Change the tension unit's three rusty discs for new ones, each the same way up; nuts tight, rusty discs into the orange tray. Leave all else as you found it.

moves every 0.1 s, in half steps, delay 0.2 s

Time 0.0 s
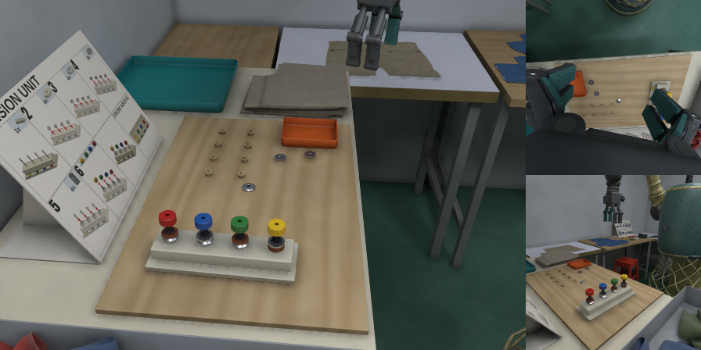C536 R546582452500600500456500410112e639450469

hold
B505500500
B518500500
R496502501 B532500500
B539500500
B535500500
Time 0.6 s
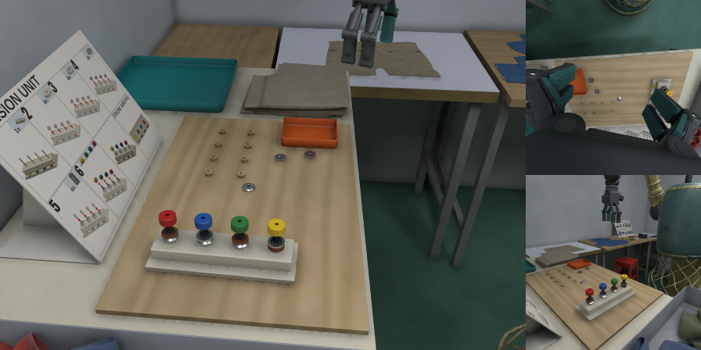C536 R542581454499600500456500410112e636450470

B523500500
hold
hold
hold
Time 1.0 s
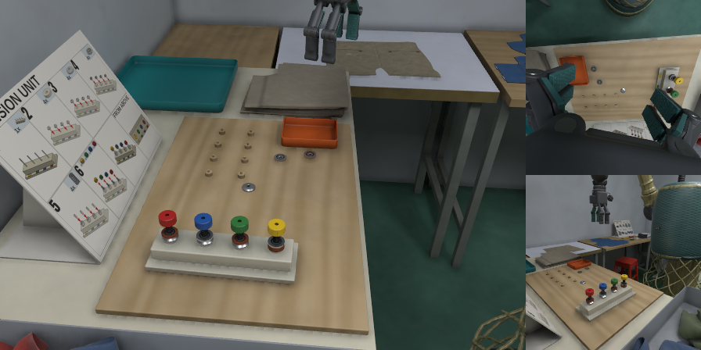C536 R529582460500600500456500410112e624450477

hold
hold
hold
hold
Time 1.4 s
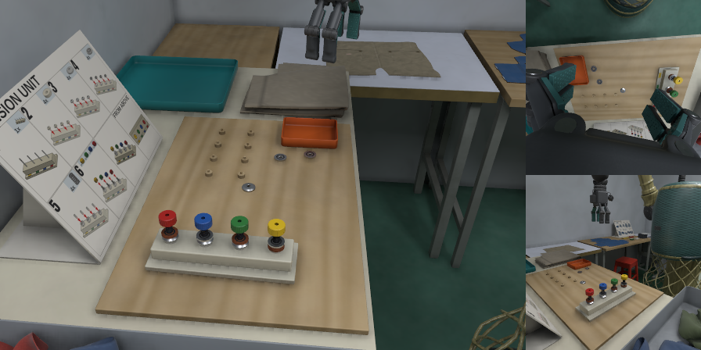C536 R530582460500600500456500410112e623450477

hold
hold
Re500502513
Re498508539
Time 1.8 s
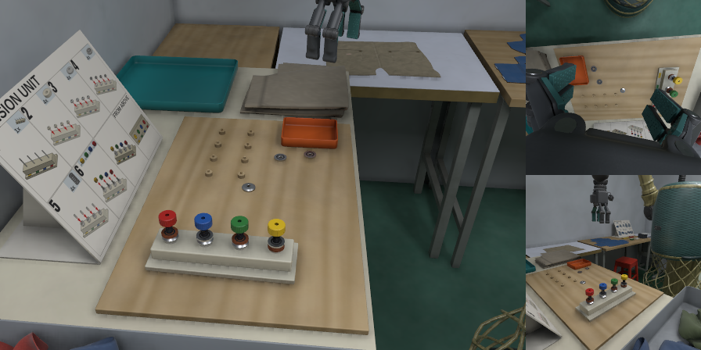C536 R530582460500600500456500410112e624450477

Re498516559
Re497520568
Re495522569
Re495524569
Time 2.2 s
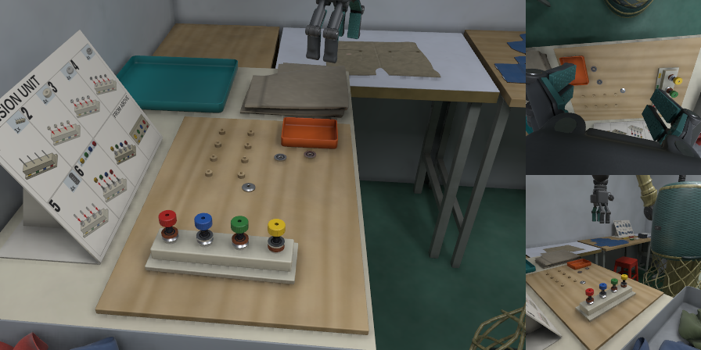C536 R530582460500600500456500410112e623452484

Re495528569
Re493532568
Re493536568
Re493538568
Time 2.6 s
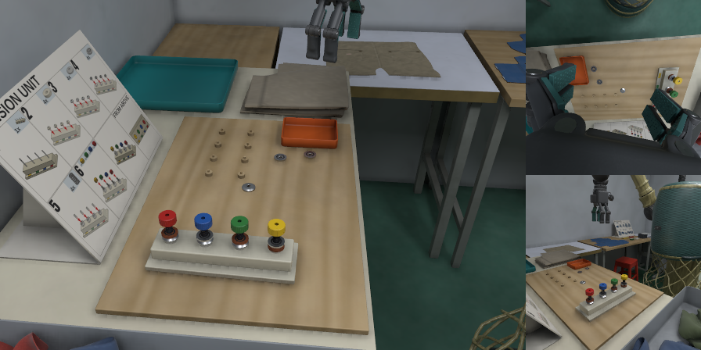C536 R530581460500600500456500410112e622457498

Re492542566
Re490544564
Re489548563
Re488550561
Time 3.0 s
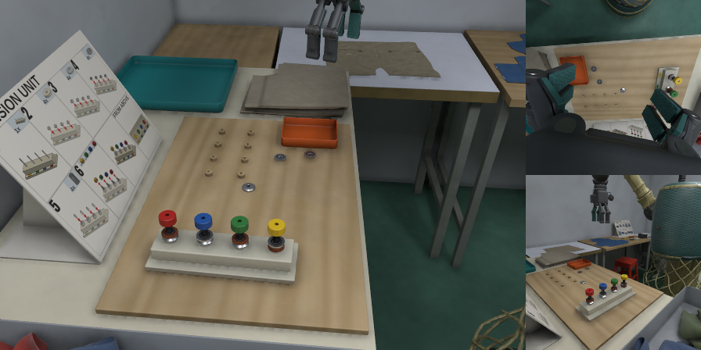C536 R530581460500600500456500410112e621465513

Re488554559
Re487556557
R499500498500500500460e486558555
R497500491500510500460e485540530
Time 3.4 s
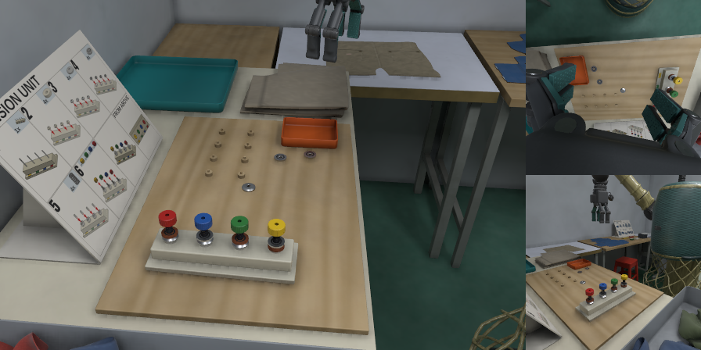C536 R530581460500600500456500410112e618476526

R491502480500524500460e484508495
R482514459500540500460e472488461
R474532439500552500469e455482435
R467548425500558500500e443484418
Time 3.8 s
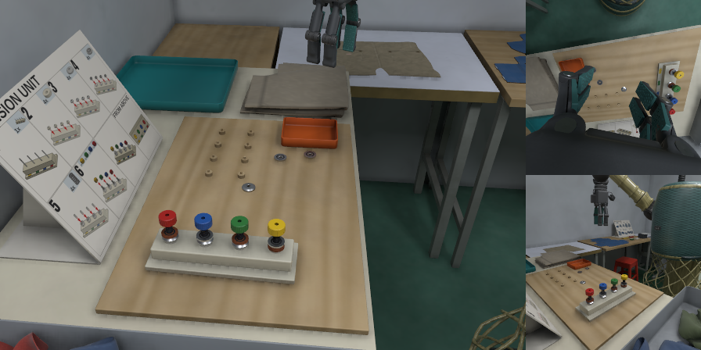C536 R529582457500600500445500416062e615483532

R465552419500562500500e438488409
R466554416500562500500e439492404
R468556416501560502500e442496401
R467556414499560503500e445500398
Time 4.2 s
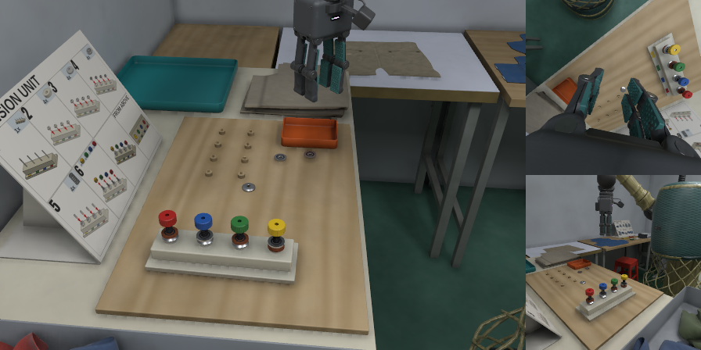C536 R522592441501600500415501448042e603480515

R466554416499562503500e452504398
R467552418498562501500e453508395
R464552417500562500500e454514393
R462550418501560502500e459518394
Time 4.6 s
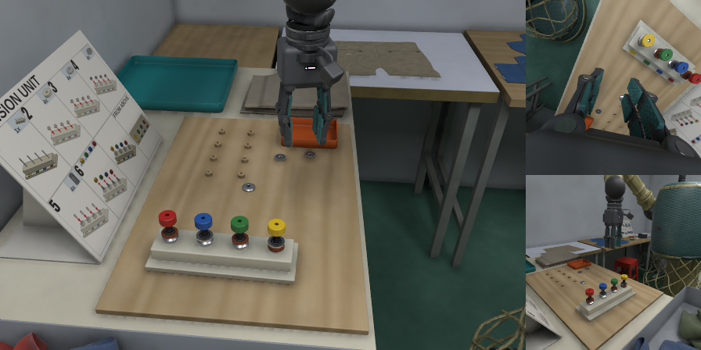C536 R514604423500600500400501491042e591480493

R468550422501560502500e466520397
R474544433499554503500e478514400
R477538449499544503500e484512413
R483532468499530503500
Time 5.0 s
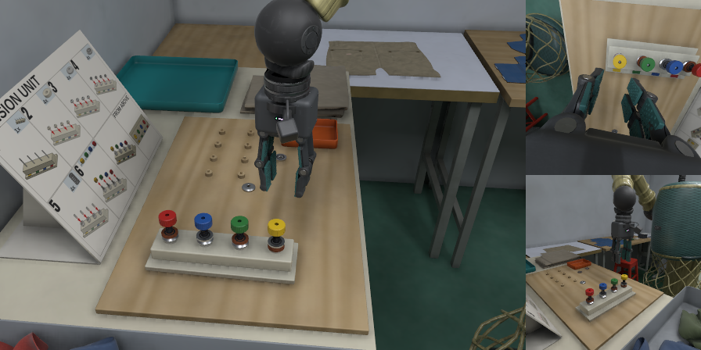C536 R507615406501600501407501536042e582485470

R491526484499514503500
R498514494
R500504500500502500500
R500500500
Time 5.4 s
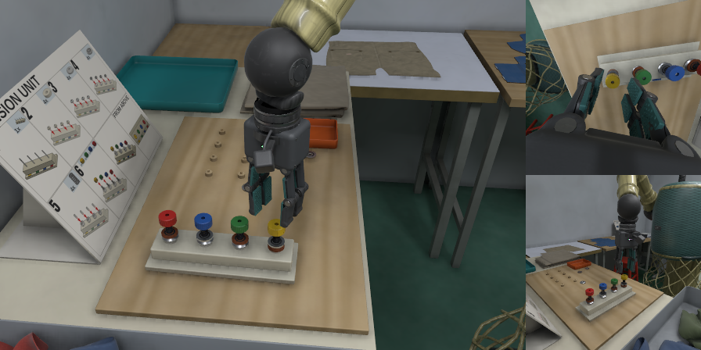C536 R504622400500600500415500552042e579488456

hold
hold
R503508501
R503520501e490514509
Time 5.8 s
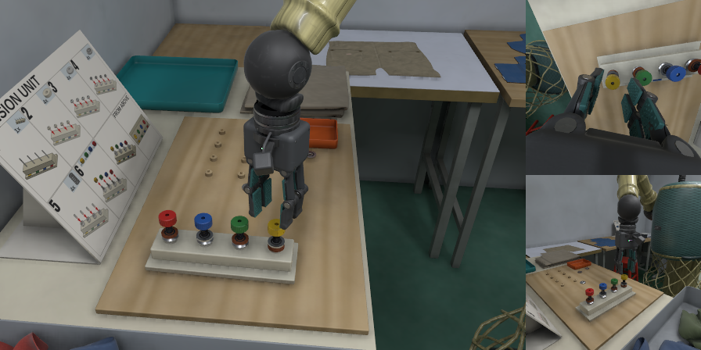C536 R504622400500600500415500553042e579488456

R501530502e485522513
R499534503e485522507
R503530501
R502520499
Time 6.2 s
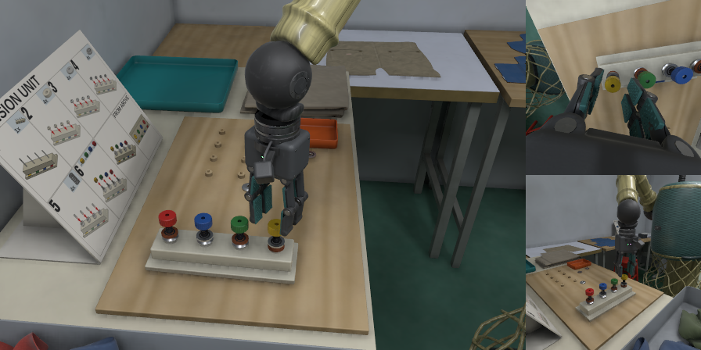C536 R504626400500600500415500553042e577491457

R502510499
R500504500
hold
R500500500500500500476
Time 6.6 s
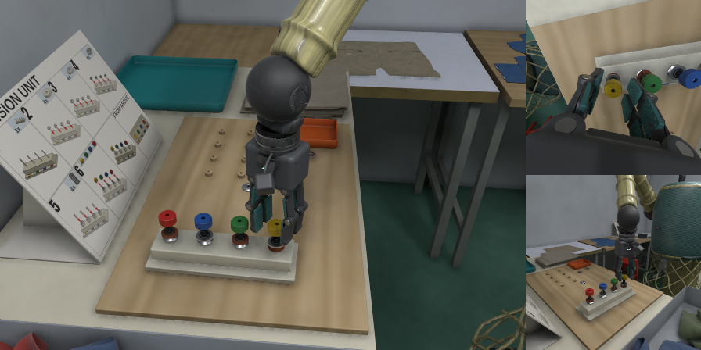C536 R504630400500600500415500553042e575493457

hold
hold
hold
hold
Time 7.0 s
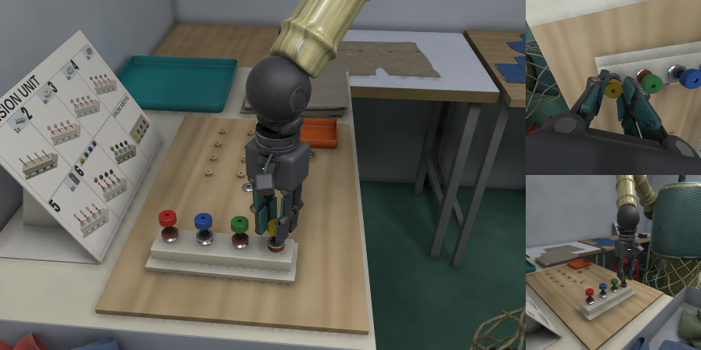C536 R504631400500600500415500553025e575493457

hold
R500500500500456500500
R500498500500412500500e486526555
R500498500500396500500
R500498500498394501500e484538566
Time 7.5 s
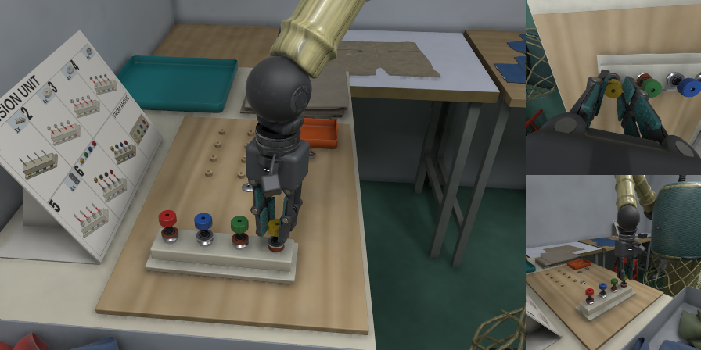C536 R505631400500600500406500533024e574494458

R500498500498396501500e484542566
R500498500498396501500e485546562
R500498500499396498500
R500498500499396498500e487544551
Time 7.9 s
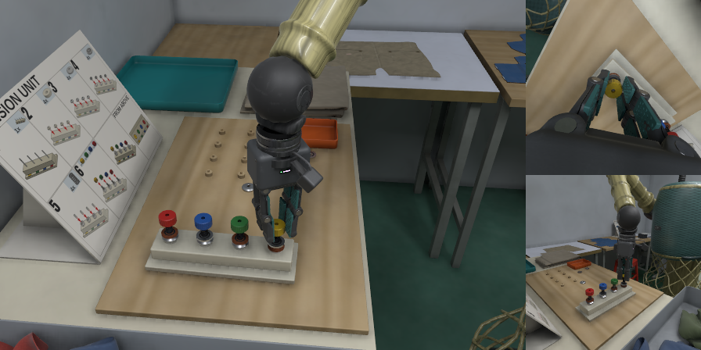C536 R505630400500600501410500457024e571502471

R500498500499396498500
R500498500499396498500e491544543
R500498500500396500500
R500498500498396501500e493542536
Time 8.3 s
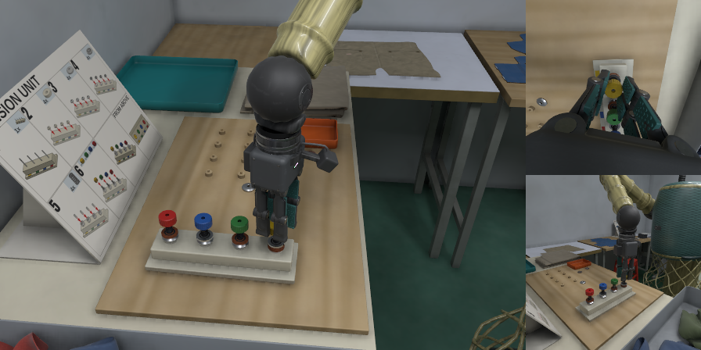C536 R505630400500600500467500406024e568511481

R500498500500396500500e492542534
R500498500500396500500
R499498498499396498500e494538525
R499498498499396498500
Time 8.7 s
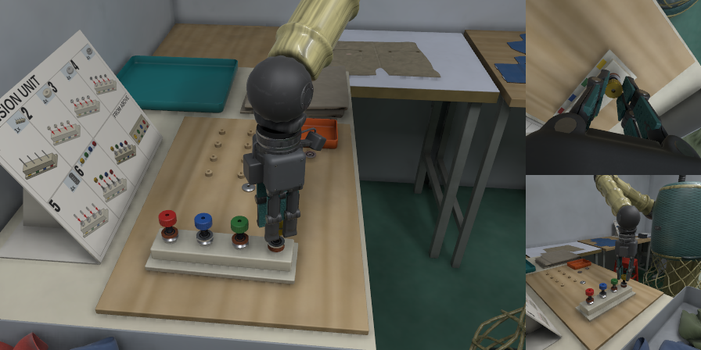C536 R505630400500600500543500410024e567520489

R500498500500396500500e497534522
R500498500498396501500
R500498500498396501500e496536520
R500498500500396500500
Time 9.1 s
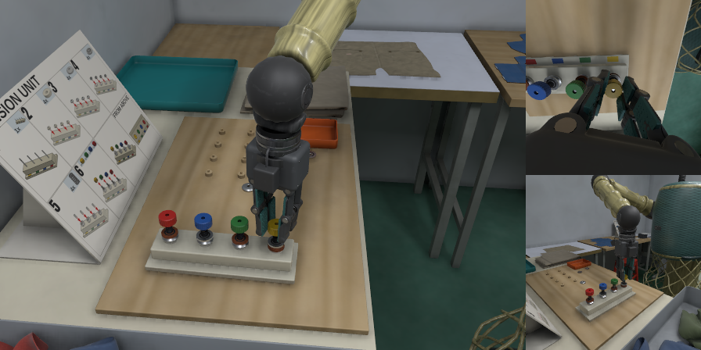C536 R505630400500600501594500466024e565527493

R500498500500396500500e499526515
R500498500500396500500e499528515
R500498500500396500500e497528511
R500496500500396500500e499522511
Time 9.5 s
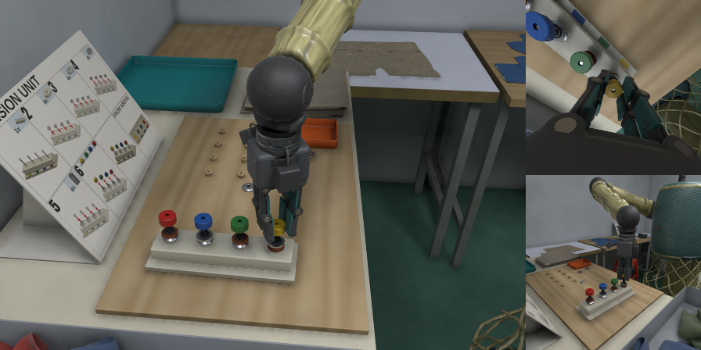C536 R505630400500600500591500542024e565534497

R500496500500396500500e499522509
R500496500500396500500e498522507
R500496500500396500500e497520505
R499496498500402500500
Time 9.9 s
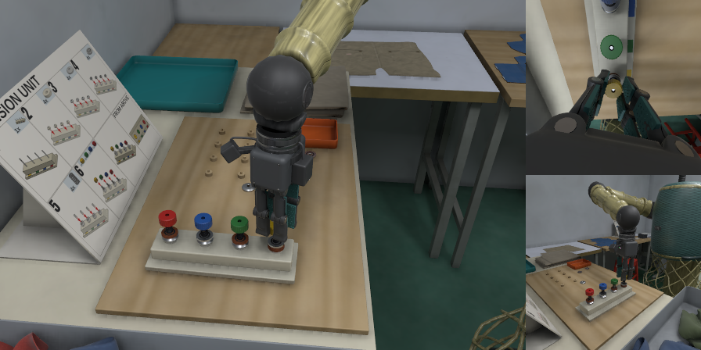C536 R505630400500600500535500594024e565539499

R499496498500438500500e498510501
hold
hold
hold
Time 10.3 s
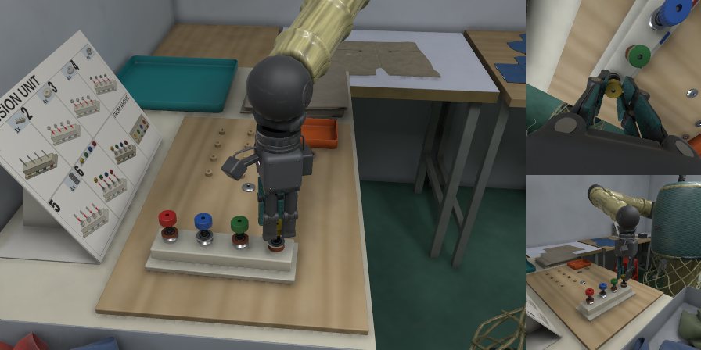C536 R505630400500600500479500598024e564543501

R500500500500500500500
hold
hold
hold
R500500500500500500500
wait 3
R500498500500516500515
R502498499500536500511
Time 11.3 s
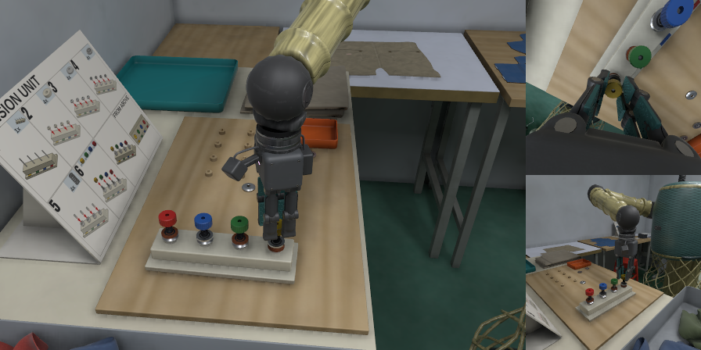C536 R505630400500600500478500598024e564543501

R502496499500566500500e501486496
R501498497500592500500e500486494
R499500498500602500500e499484490
R500500500500604500500
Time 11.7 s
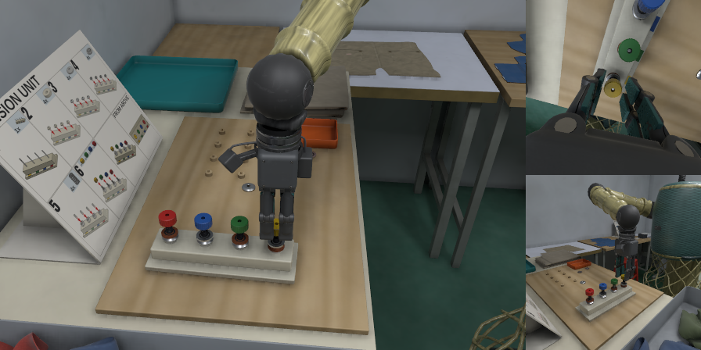C536 R505630400500600500514500599035e565541500

R501500502500606500500e501478489
R500498500500606500500
R500500500500606500500e500480487
R500500500500604500500
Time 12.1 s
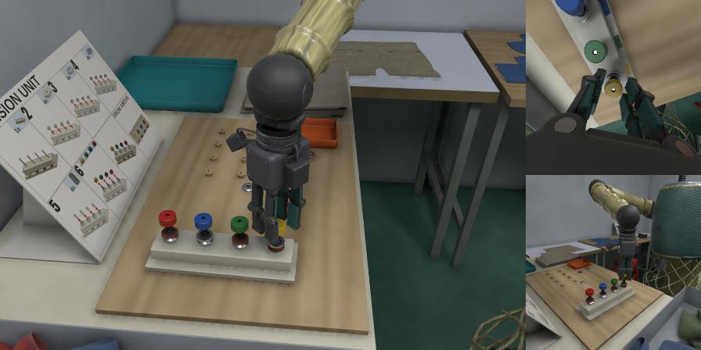C536 R505630400500600500580500560035e565536498

R502500499500604500500e503474489
R502500499500606500500
R501500497498606501500e503470484
R500500500500604500500e504474486
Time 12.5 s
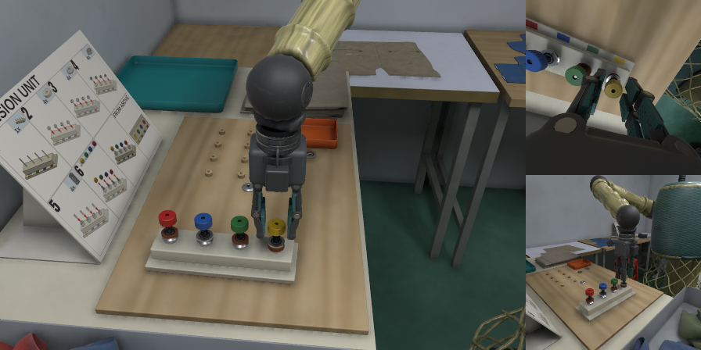C536 R505630400500600500599500486035e565531496

R499498503500604500500
R501498502500606500500e506464479
R501498497500606500500
R499500498500606500500e504468473
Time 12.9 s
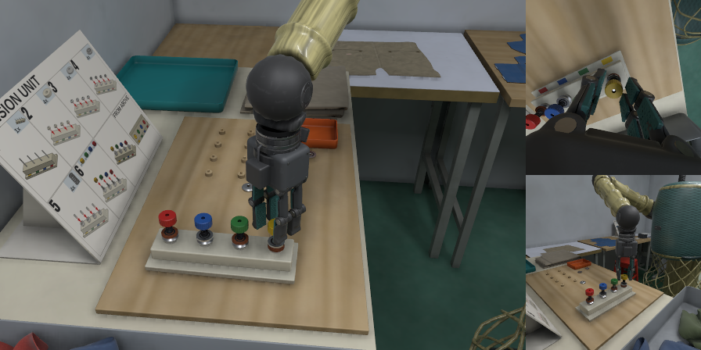C536 R504630401500600500560500420035e566524492

R498498501500604500500
R500500500500604500500e507462470
R502498499500606500500
R502498499500606500500e512458465
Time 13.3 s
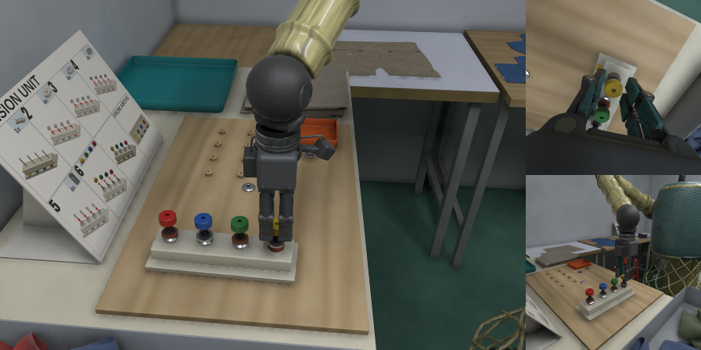C536 R504630401500600500485500401035e567516486

R500498500500604500500
R500500500500604500500e512460458
R500498500500604500500
R502498499500596500482e513464456
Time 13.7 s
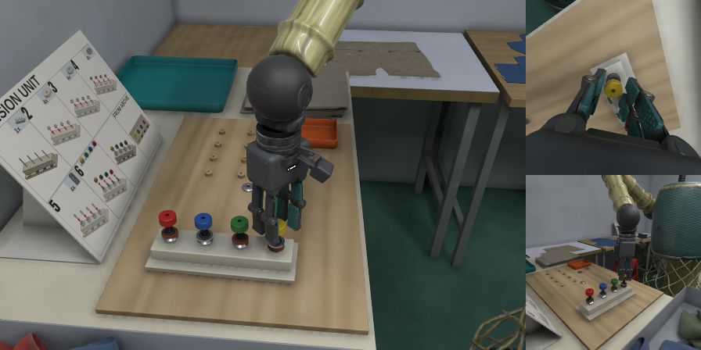C536 R504630400500600500419500441035e569507478

R500498500500548500500
R500500500500490500500
R500502500498440501500e492524532
R500502500500410500500e488538546
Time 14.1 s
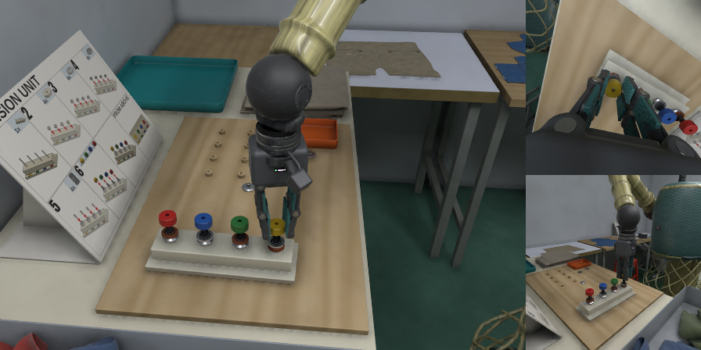C536 R505630400500600500401500487024e572500470

R500502500500398500500
R500502500500396500500e487546549
R500502500500396500500
R500502500497396499500e488546542
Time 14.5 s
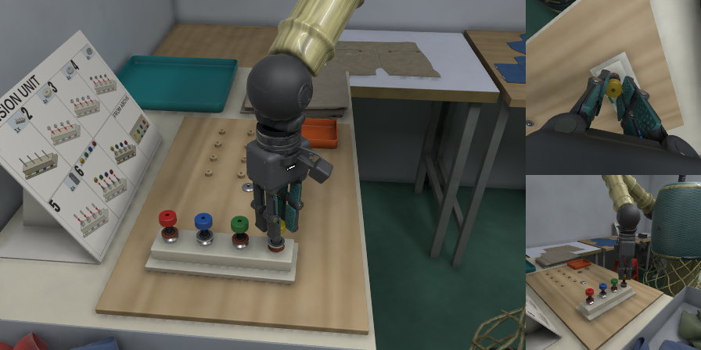C536 R505630400500600501429500430023e570506477

R500502500499394498500e490548539
R500502500500394500500
R498502501500396500500e492544532
R498502501499394498500
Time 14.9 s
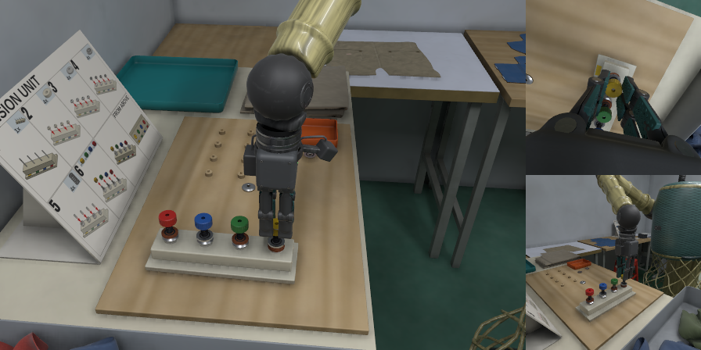C536 R505630400500600500497500400023e567515486

R498502501499394498500e494542527
R498502501498394501500
R498502501498396501500e495538523
R498502501500396500500e494540521
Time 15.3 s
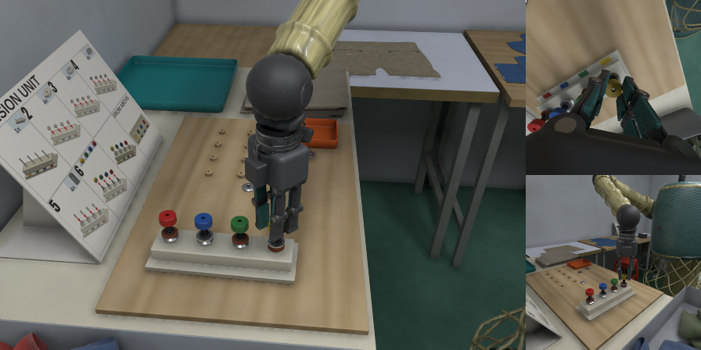C536 R505630400500600500568500427023e566523491

R498502501500396500500
R498502501500394500500e497532516
R500502500500396500500
R500502500500396500500e496534514
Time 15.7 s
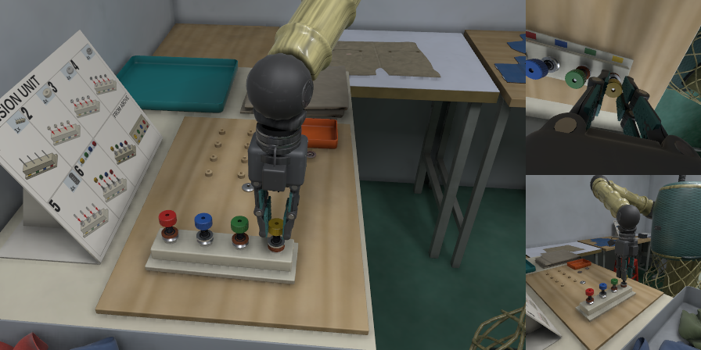C536 R505630400500600500600500494023e565530495

R500502500500396500500
R500502500499396498500e497530511
R500502500499396498500
R499502498500398500500e499524509
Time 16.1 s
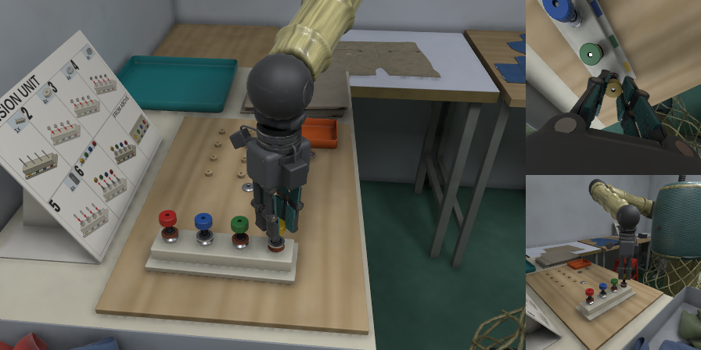C536 R505630400500600500575500566023e565536498

R499502498500398500500e499526509
R500502500500404500500
R500502500500438500500e500514506
hold
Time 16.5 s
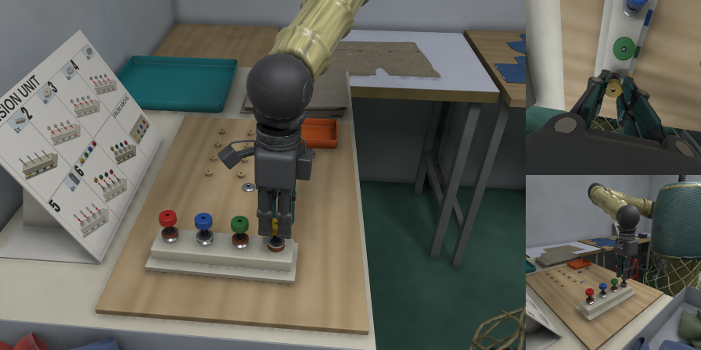C536 R505630400500600500509500600023e564541500

hold
hold
R500502500500514500514
R500502500500534500512
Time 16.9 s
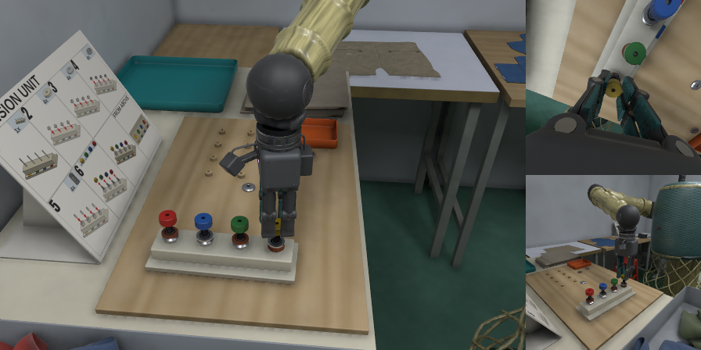C536 R505630400500600500491500600023e564542500

R500502500500564500500e501490497
R499500498500590500500e501488496
R499500498500600500500e499486492
R500500500500602500500
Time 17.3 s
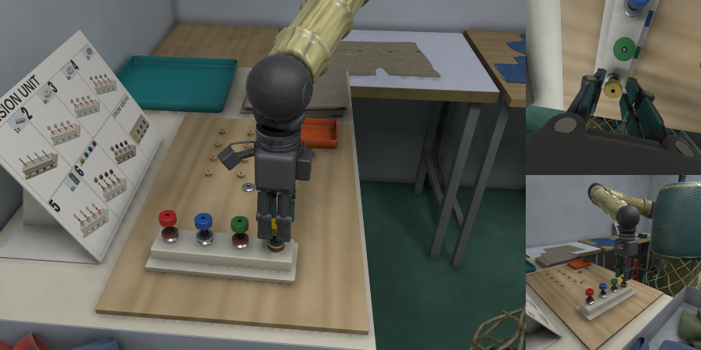C536 R504630400500600500525500597035e564541500

R500500500500602500500e501478491
R500498500500602500500
R501500502500602500500e501480491
R500498500500602500500
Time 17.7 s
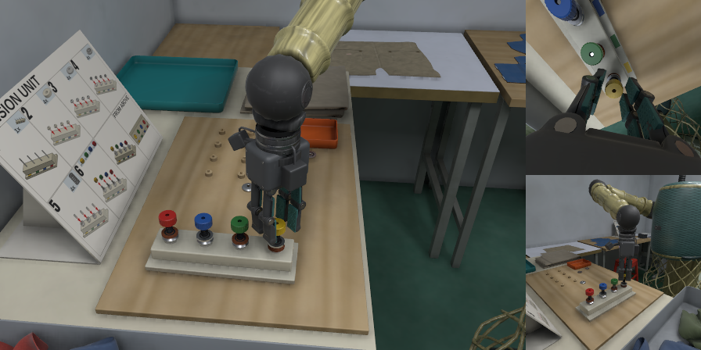C536 R504630400500600500585500552035e565537498

R502498499500602500500e503474489
R502498499500604500500
R501500497500602500500e504472486
R500498500500602500500
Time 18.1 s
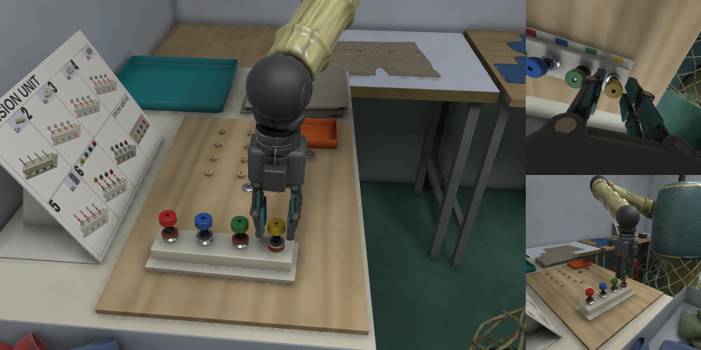C536 R505630400500600500598500478035e565531496

R500500500500602500500e505470484
R500500500500602500500
R500500500500602500500e503470478
R500498500500602500500
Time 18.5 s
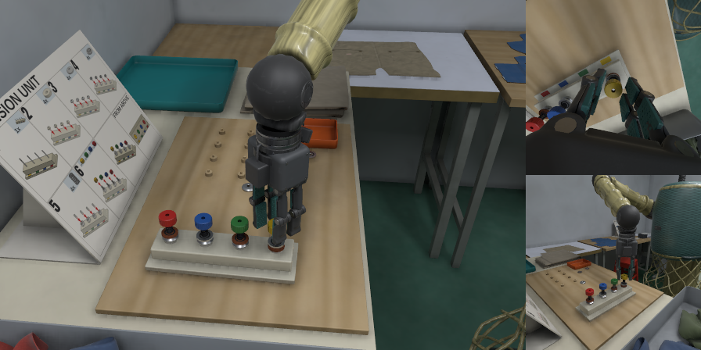C536 R505630400500600500555500416035e566524492

R500498500500604500500e506464475
R500498500500604500500
R500500500500602500500e508462468
R502500499500602500500
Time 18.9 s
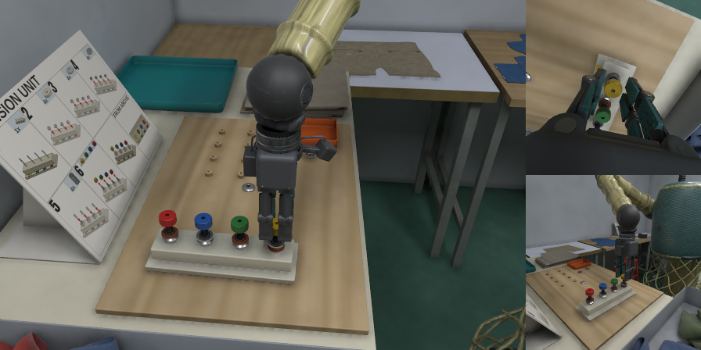C536 R505630400500600500481500402035e567516486

R502500499500602500500e509462463
R500498500500602500500
R500500500500602500500e512462458
R500500500500592500483
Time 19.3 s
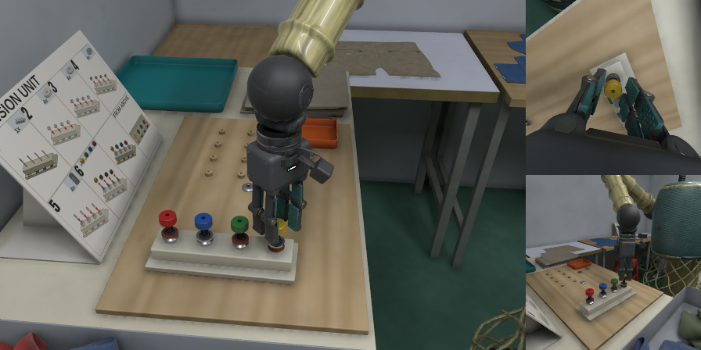C536 R505630400500600500418500443035e569508479

R500498500500544500500
R500498500500490500500
R502498499500440500500e492526534
R502498499500410500500
